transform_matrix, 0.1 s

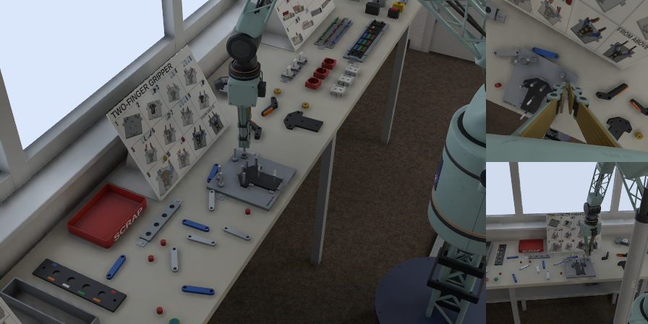R 699 175 881, -1 0 -100, 34 -94 0, 6. Base. Camera -1 1554 2105, 35 -68 -65, -89 -46 0
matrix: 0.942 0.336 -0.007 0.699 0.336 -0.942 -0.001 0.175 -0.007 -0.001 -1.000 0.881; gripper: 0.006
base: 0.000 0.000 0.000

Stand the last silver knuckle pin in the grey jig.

matrix: 0.942 0.336 0.001 0.699 0.336 -0.942 0.003 0.175 0.002 -0.003 -1.000 0.876; gripper: 0.000
